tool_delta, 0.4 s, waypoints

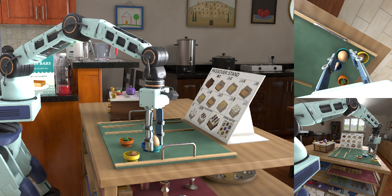R 26 316 958, 0 100 0, -53 0 -85, 50. Base. Camera 376, 0 17 98, 100 -1 0

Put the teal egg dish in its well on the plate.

R445431386500499501491
